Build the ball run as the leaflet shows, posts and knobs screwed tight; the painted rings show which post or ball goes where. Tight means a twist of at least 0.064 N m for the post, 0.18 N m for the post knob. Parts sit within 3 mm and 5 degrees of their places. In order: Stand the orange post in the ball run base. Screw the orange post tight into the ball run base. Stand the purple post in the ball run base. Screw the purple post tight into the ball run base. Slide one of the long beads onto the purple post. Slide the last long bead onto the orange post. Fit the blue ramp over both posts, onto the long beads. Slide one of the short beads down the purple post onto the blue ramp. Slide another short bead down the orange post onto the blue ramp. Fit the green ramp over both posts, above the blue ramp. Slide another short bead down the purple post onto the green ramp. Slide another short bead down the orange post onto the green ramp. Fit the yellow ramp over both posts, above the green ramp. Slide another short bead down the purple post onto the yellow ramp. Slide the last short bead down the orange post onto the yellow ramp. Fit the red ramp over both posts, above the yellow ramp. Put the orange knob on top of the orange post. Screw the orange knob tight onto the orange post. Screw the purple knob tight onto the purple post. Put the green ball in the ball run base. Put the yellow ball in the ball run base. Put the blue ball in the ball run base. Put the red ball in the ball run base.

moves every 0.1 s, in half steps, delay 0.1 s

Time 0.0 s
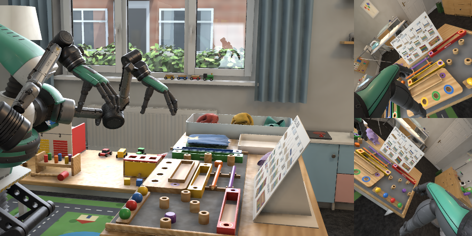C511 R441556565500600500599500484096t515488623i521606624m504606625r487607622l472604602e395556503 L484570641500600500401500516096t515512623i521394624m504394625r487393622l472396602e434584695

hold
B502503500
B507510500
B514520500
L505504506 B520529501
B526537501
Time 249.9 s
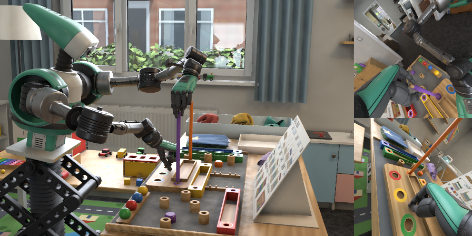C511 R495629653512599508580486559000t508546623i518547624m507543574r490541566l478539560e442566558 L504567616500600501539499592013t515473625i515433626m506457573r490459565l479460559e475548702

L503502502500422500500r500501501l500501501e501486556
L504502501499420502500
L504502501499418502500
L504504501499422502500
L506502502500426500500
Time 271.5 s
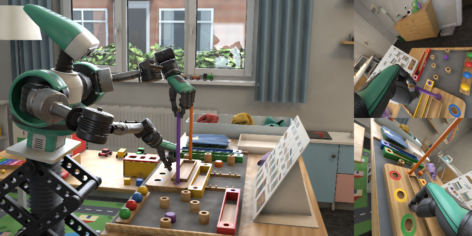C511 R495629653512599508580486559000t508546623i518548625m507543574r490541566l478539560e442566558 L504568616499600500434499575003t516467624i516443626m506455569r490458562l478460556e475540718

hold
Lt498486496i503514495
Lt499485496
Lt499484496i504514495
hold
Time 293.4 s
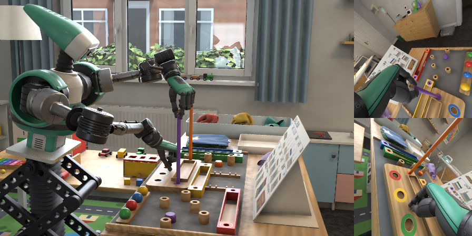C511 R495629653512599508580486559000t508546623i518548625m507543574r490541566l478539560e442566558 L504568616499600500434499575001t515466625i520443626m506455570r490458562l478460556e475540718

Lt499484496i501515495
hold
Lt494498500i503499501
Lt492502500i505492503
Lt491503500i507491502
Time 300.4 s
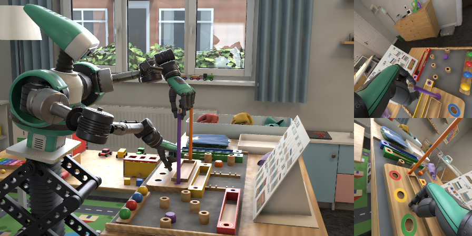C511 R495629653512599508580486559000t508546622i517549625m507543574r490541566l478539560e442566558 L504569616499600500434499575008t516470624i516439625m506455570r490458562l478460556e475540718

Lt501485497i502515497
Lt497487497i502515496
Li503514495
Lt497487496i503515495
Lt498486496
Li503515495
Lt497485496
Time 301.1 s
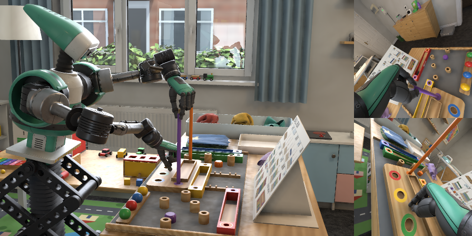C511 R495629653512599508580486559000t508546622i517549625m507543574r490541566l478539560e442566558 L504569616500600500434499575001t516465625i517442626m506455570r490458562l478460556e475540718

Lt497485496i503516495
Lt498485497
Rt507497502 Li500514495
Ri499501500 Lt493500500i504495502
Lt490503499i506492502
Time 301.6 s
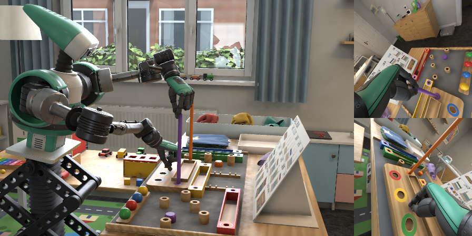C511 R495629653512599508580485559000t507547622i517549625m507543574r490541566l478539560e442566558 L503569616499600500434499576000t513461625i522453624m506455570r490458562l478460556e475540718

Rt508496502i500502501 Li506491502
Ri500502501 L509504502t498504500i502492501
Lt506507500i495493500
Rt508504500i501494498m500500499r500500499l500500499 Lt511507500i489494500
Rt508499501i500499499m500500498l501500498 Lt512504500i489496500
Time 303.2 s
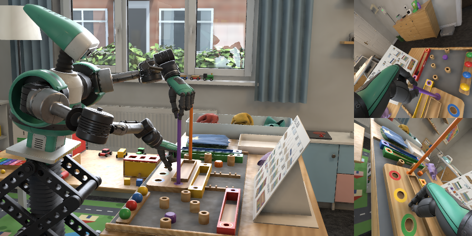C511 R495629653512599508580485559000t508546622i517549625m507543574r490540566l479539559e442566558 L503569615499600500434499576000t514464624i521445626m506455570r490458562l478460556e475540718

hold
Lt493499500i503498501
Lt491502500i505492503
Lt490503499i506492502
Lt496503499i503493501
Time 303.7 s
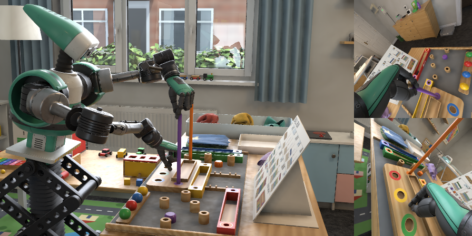C511 R495629653512599508580485559000t507546623i517549625m507543574r490540566l479539559e442566558 L503569616499600501434499575000t506463625i526448625m506455570r490458562l478460556e475540718

Lt503506500i497493500
Lt510507500i491493500
Lt512505500i488495500
Lt509501500i492500500
Lt505494499i497507499
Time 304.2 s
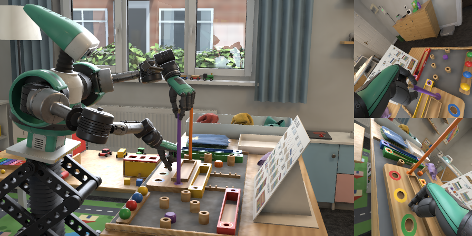C511 R495629653512599508580486559000t507546623i517549625m507543574r490540566l479539559e442566558 L504569616499600500434499575008t514470624i517438626m506455570r490458562l478460556e475540718

Lt502487497i501513497
Lt500485496i502515496
Lt497488497i502514496
Lt497488497i503514496
Lt497487496i503515495
Lt497486496i503515495
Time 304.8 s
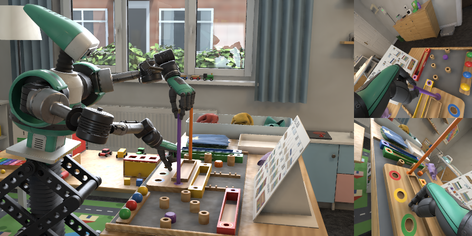C511 R495629653512599508580485559000t507546623i517549625m507543574r490540566l479539559e442566558 L504569616499600500434499575002t516465624i517442626m506455570r490458562l478460556e475540718

Li503515494
Lt497485497i503515495
hold
Lt499485497i501514496
hold
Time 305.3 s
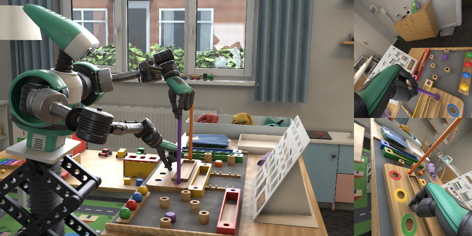C511 R495629653512599508580485559000t507547622i517549625m507543574r490540566l479539559e442566558 L503569616499600501434499576000t512461625i521453624m506455570r490458562l478460556e475540718

L510506503t493501500i505494502
Lt490503499i506491502
Lt490503499i505491502
Lt499504499i500492501
Lt507507500i493493500
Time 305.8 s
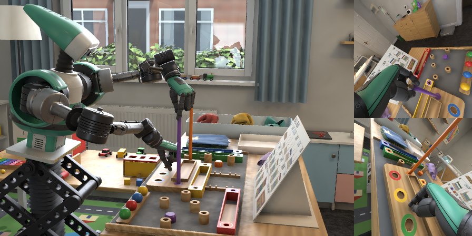C511 R495629653512599508580486559000t507546623i517549625m507543574r490540566l479539559e442566558 L504569616499600501434499575000t503464624i528445626m506455570r490458562l478460556e475540718

Lt512506500i489494500
Lt511503500i490497500
Lt506497499i495503499
Lt503490498i500511498
Lt501485497i502515497
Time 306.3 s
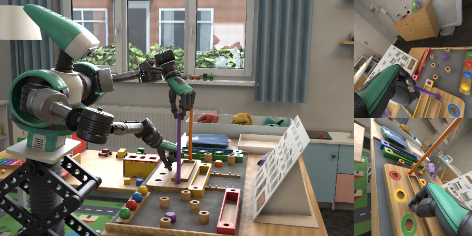C511 R495629653512599508580486559000t507546623i517549625m507543574r490540566l479539559e442566558 L504569616499600500434499575005t516468624i516440625m506455570r490458562l478460556e475540718

Lt498487497i503515496
hold
Lt497488496
Lt498487496
Li502515494
Lt498486496
hold
Lt498485496i502515495
hold
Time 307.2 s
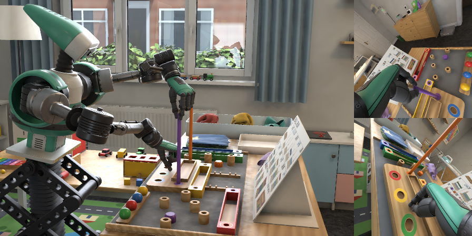C511 R495629653512599508580486559000t507546623i517549625m507543574r490540566l479539559e442566558 L504569616499600500434499575001t515465624i518443626m506455570r490458562l478460556e475540718

Lt495500500i503500500
Lt493503500i503496500
Lt494504500i504494501
Lt498503499i501495500
Lt503504500i496496500
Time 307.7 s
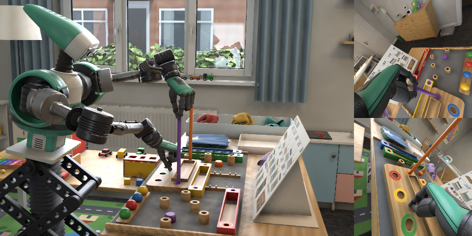C511 R495629653512599508580485559000t507546623i517549625m507543574r490540566l479539559e442566558 L504569616499600501434499575003t508466625i524442626m506455570r490458562l478460556e475540718

Lt508504500i492496500
Lt509503500i492498500
Lt506498500i495502500
Lt503492498i500509498
Lt501486497i502515497
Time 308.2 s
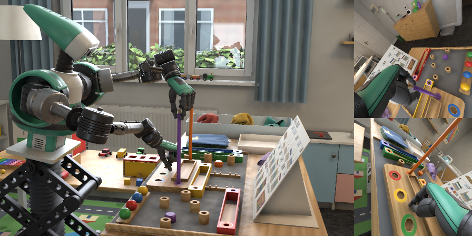C511 R495629653512599508580486559000t507546623i517549625m507543574r490540566l479539559e442566558 L504569616499600500434499575007t517469624i515439626m506455570r490458562l478460556e475540718

Lt500485497i502515496
L503502502t497488497i502514496
hold
Lt498488496i503514495
hold
Lt498487496i503515495
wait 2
Lt497486496
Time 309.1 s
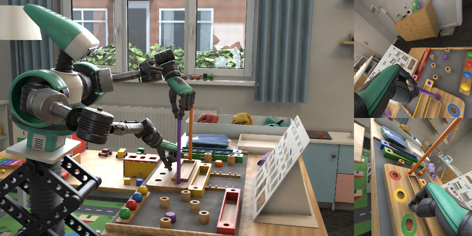C511 R495629653512599508580485559000t507546623i517549625m507543574r490540566l479539559e442566558 L504569616499600500434499575001t516465624i518443626m506455570r490458562l478460556e475540718

Li501515494
Lt495502500i502499499
Lt496505500i503495500
Lt497505500i502495500
Lt501504500i499497500
Lt504502500i495498500
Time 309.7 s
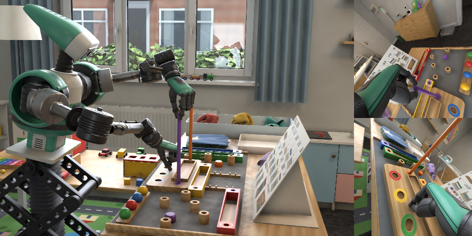C511 R495629653512599508580486559000t507546623i517549625m507543574r490540566l479539559e442566558 L504569616499600500434499575007t511469625i521439626m506455570r490458562l478460556e475540718

Lt506501500i494499500
Lt505499500i497501500
Lt502494499i499506499
Lt501488497i502512497
Lt500485496i502515496
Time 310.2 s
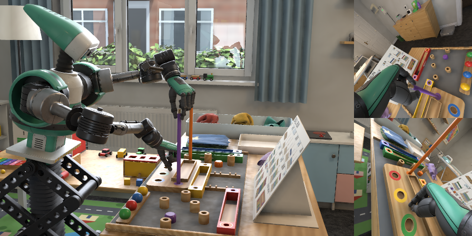C511 R495629653512599508580486559000t507546623i517549625m507543574r490540566l479539559e442566558 L504569616499600500434499575006t517469624i516440626m506455570r490458562l478460556e475540718

Lt497487497i502515496
hold
hold
hold
Li503514495
Lt498487496
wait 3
Lt500489497i501511496
Lt499497499i502504498
Lt497504499i502497499
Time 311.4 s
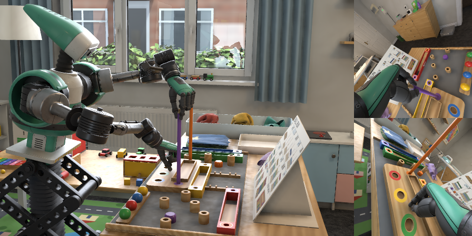C511 R495629653512599508580485559000t507546623i517549625m507543574r490540566l479539559e442566558 L504569616499600500434499575002t516465625i517442626m506455570r490458562l478460556e475540718

Lt497505500i502496500
Li500497500
Lt500503500i499498500
Lt501501500i498499500
Lt501500500i499500500
Lm500500501r500500501l500500501
Li498499500m500501504r500500502l500501503
Lt501499500m500501505
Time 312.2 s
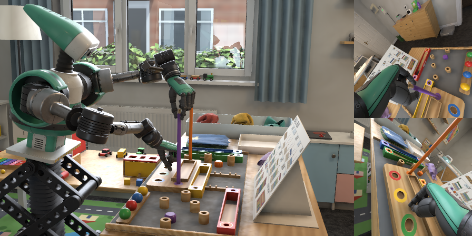C511 R495629653512599508580486559000t507546623i517549625m507543574r490540566l479539559e442566558 L504569616499600500434499575009t514470624i517438626m506455570r490458562l478460557e475540718

Lt501496500i499504500r500501503
Lt501494500i500506500l501500501
Lt500495500i500506500
Lt500499500i500502500
Lt501489496i502513495m500500498r500500499l500500499
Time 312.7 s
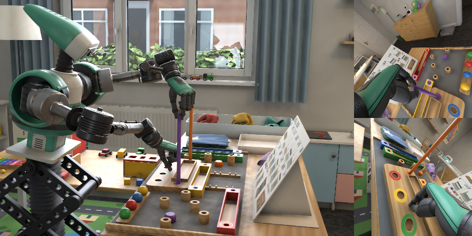C511 R495629653512599508580486559000t507546623i517549625m507543574r490540566l479539559e442566558 L504569616499600500434499575003t515467625i515441627m506456575r490459566l479461560e475540718

Lt502478491i504523489m500500497r500500497l500500497
Lt503471487i506529485m500500497
Lm500500497r500500497l501500497
Lm500500497r500500497
Lm500500497l501500498
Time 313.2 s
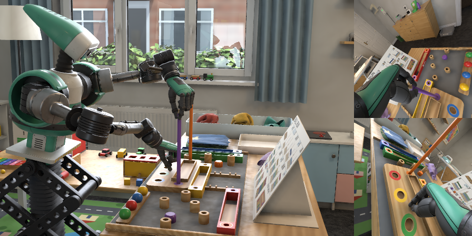C511 R495629653512599508580485559000t508547622i517549625m507543574r490540566l479539559e442566558 L503569615499600500435499576000t514464624i517445624m506456570r490459562l479461556e475540718

Rt507497502 L508502506m500500497r500500497l500500498
hold
Rt507496502 L508502506m500500497r500499497l500500498
L506502505
Lm500500497r500499498l500499498
hold
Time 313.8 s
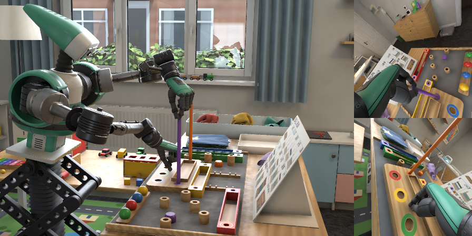C511 R495629653512599508580485559000t508546623i517549625m507543574r490540566l479539559e442566558 L503569615499600500435499576000t514463623i517445624m507456565r490459558l479460553e475540718

L508502503i505525487m500499498r499499498
hold
L506502505r499499499l500499499
Rt508497502 L508502506
Li504520490
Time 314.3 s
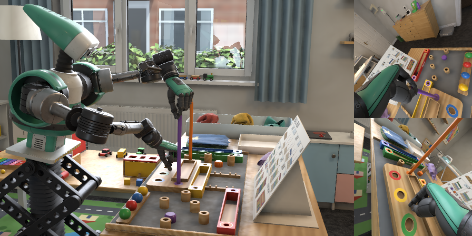C511 R495629653512599508580485559000t508547622i517549625m507543574r490540566l479539559e442566558 L502569615499600500435499576000t515460622i517451622m507455563r490458556l478459551e475540718

L509502504t500505502i499494503m500501511r500502510l501502509
Rt507496502 L508502503i499496503
Li499498502
L508504503t501497500i500499501
L508504503t502485495i502508496m499500500r500500499l500500499
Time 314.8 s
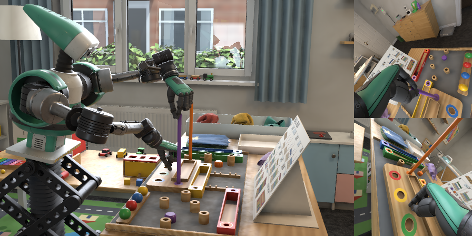C511 R495629653512599508580485559000t508547623i517549625m507543574r490540566l479539559e442566558 L502569614499600500434499576000t515464624i517451624m507457573r490460566l479461560e475540717

R504504501500500500500 L506504502t503474490i504518490m500500497r500500497l500500497
Lt503471487i504523487m500500497
Lm500500497r500500497l501500497
Lm500500497r500500497
Lm500500497l501499498
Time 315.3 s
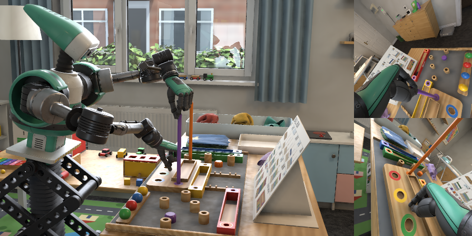C511 R495629653513599508580485559000t508545623i517549625m507543574r490540566l479539559e442566558 L502569614499600500434499575000t514460624i518452624m506456569r490460562l479461556e475540717

Lt504472487m500500497r500500498l500500498
Lt503478490i503517490m500500499l500500499
Lt502496497i500500498m500500504r500500502l500500502
Lt501512501i498483502m500500506r500500504l500500503
Lt500516501i497480502m500500506r500500504
Li498482502m500500502r500499503l500500502
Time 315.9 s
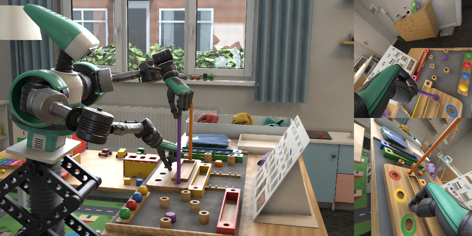C511 R495629653512599508580485559000t508545623i517549625m507543574r490540566l479539559e442566558 L502569614499600500434499575000t515462623i517448623m506457570r490460562l479461556e475540717

Lt500507500i499492500m500500503r500500502l500500502
Lr500500502
Lm500500503l500500501
hold
Lm499499502
Lm499499502
hold
Lm500499502
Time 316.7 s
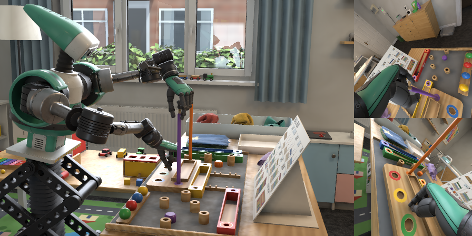C511 R495629653512599508580485559000t508545623i517549625m507543574r490540566l479539559e442566558 L502569615500600500434500575018t515476624i515430625m506457574r490460566l479461559e475540717

hold
hold
hold
hold
Lm500499502
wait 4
L503506502499494502500
L503506502499488502500
L503506502500484500500
L503506502502484501500
L503506502502484501500
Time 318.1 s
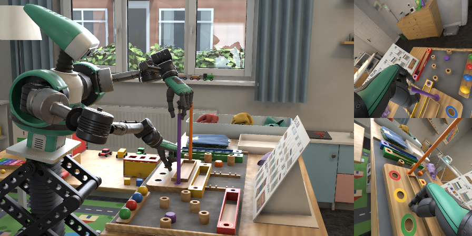C511 R495629653512599508580485559000t508545623i517549625m507543574r490540566l479539559e442566558 L502569615500600500428500570018t515476624i515430625m506456575r490460566l479461559e475539717

L504506501500484500500
L503506502500484500500m500500501
L503506502500484500500
L503506502500484500500
L503506502502484501500
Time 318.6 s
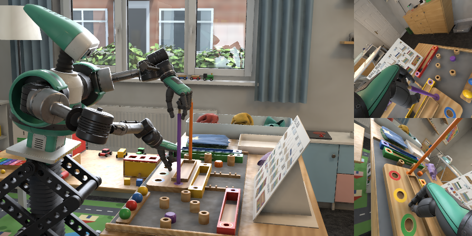C511 R495629653512599508580485559000t508545623i517549625m507543574r490540566l479539559e442566558 L502569614500600500420500560018t515476624i515430625m506456575r490460566l479461559e474538715

L503506502502484501500
L503506502500484500500m500501500
hold
L503506502499496502500
hold
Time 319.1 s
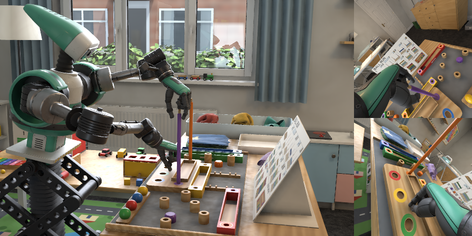C511 R495629653512599508580485559000t508545623i517549625m507543574r490540566l479539559e442566558 L502569614500600500413500549018t515476624i515430625m506457574r490460566l479461559e474536713

hold
Lt500496500i500504500
hold
Lt500496500i500504500
Lt500497500i500504500
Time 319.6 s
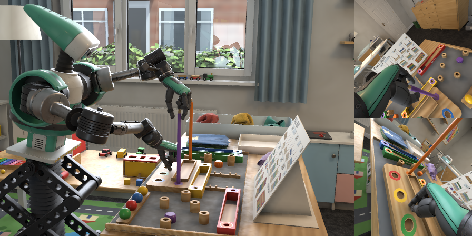C511 R495629653512599508580485559000t508545623i517549625m507543574r490540566l479539559e442566558 L502569614499600500413499548012t515472624i515434625m506457574r490460566l479461559e474536713

Lt500497500i500504500
L502504501t500497500i500504500
Lt500497500i500504500
Lt500497500i501504500
L503504502t500497500i501505500
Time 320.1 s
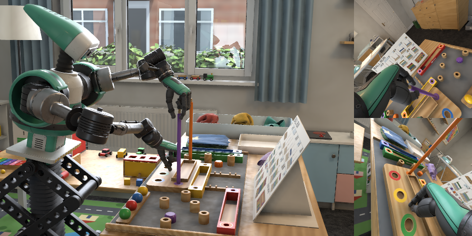C511 R495629653512599508580485559000t508545623i517549625m507543574r490540566l479539559e442566558 L502569614499600500413499548005t515468624i516439625m506457574r490460566l479461559e474536713

Lt500496500i501505500
Li500505500
Lt499496500i499499500m500499500
Lt499496500
Lt500496500
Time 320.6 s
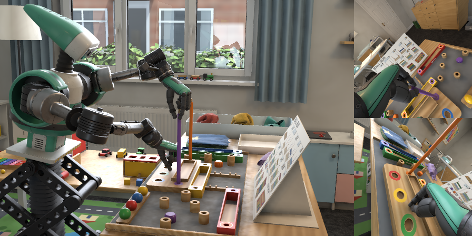C511 R495629653512599508580485559000t508545623i517549625m507543574r490540566l479539559e442566558 L502569614499600500413499549000t515462624i516442626m506456574r490460566l479461559e474537713

Lt500496500
Lt500496500
Lt501495498i501507498
Lt502485493i503518493m500501497r500500497l500500498
Lt503475487i505527487m500500497
Lt502478490i505523489m500500497r500500497l501500497
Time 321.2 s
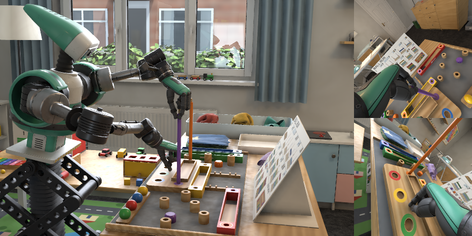C511 R495629653512599508580485559000t508545623i517549625m507543574r490540566l479539559e442566558 L502569614499600500413499549000t516457623i516446625m506456573r490460565l479461559e474537713

Lt502477488i505524487m500500497r500500497
Lm500500497l501499498
R503506502 Lt499506502i500500502m500500504r500500504l500500503
hold
L505502504i500503500
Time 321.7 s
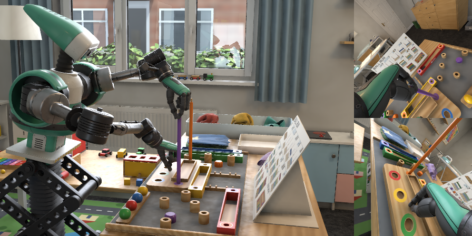C511 R495629653512599508580485559000t508545623i517549625m507543574r490540566l479539559e442566558 L502569614499600500413499549000t516456623i516447625m506456570r490460562l479460556e474537713

Lt500489497i502511496m500500501r500500499
L503504502t502477491i504521490m500500497r500500497l500500498
R503502502 Lt503469485i505528484
Lt503471486i505527485m500500497r500500497l501500497
Rt507498501 L505502504m500500497r500500497
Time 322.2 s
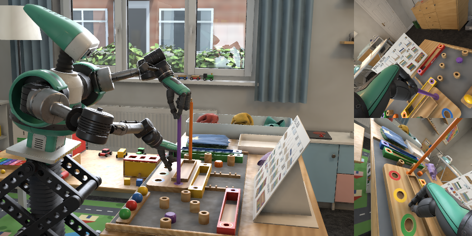C511 R495628653512599508580485559000t508544623i517548625m507543574r490540566l479539559e442566558 L502569614499600500413499548000t515458624i517450625m506456570r490460563l479461557e474537713

R503504502 Lm500500497r500500497l500500498
Lm500500497r500500497l500500498
Lm500500497
Lt503476489i504521489m500500499
Lt501494496i500503497m500500503r500500502l500500502
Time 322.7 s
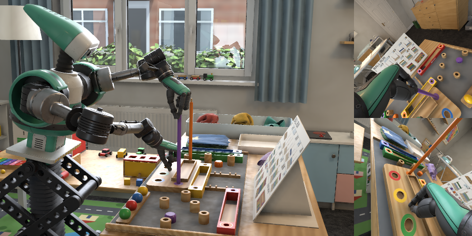C511 R495628653512599508580485559000t508544623i517548625m507543574r490540566l479539559e442566558 L502569614499600500413499549000t515458624i517450625m506456566r490460559l479461554e474536713

Lt500512500i498486500m500500506r500500504l500501503
Lt500517500i499484500m500500506r500501504l500500505
Lt500516501i498483501m500500505r500500502
Li499489501m500500502r500500502l500500502
Li499496501m500500502r500500502l500500501
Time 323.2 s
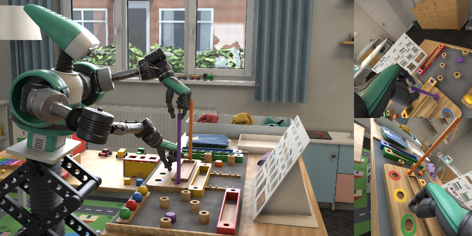C511 R495628653512599508580485559000t508544623i517548625m507543574r490540566l479539559e442566558 L502569614499600500412499548015t515474624i515433625m507457573r490460564l479461559e474536713

Lr500500502
Li500501500
Lm499500501r500499501
hold
hold
Lm500499501
hold
hold
hold
Lm500500502
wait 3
Lm500499501
hold
hold
L502504501500494500500
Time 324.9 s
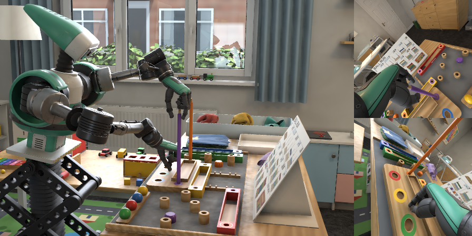C511 R495628653512599508580485559000t508544623i517548625m507543574r490540566l479539559e442566558 L502569614499600500413499548018t515476624i515431626m506457574r490460566l479461560e474536713

L502504501500488500500
L503504502500484500500
L503504502500484500500
L503504502500484500500
L503504502500484500500
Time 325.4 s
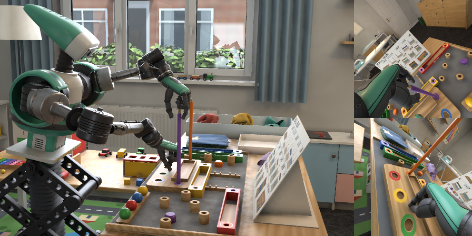C511 R495628653512599508580485559000t508544623i517548625m507543574r490540566l479539559e442566558 L502568614500600500408500538018t515476624i515431626m506456575r490460566l479461560e474535711

L503504502500484500500
L503504502500484500500
L503504502500484503500
L503504502500484503500m500501500
L502504501500484500500
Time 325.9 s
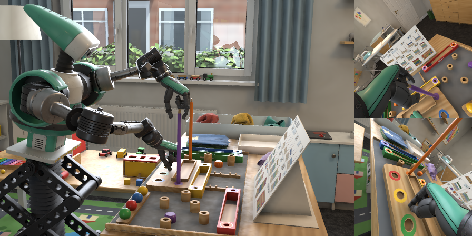C511 R495628653512599508580485559000t508544623i517548625m507543574r490540566l479539559e442566558 L502568614499600500403499525018t515476624i515431626m506456575r490460566l479461560e474534708

L502504501500486500500
L503504502500490500500
hold
hold
Lt500498500i500503500
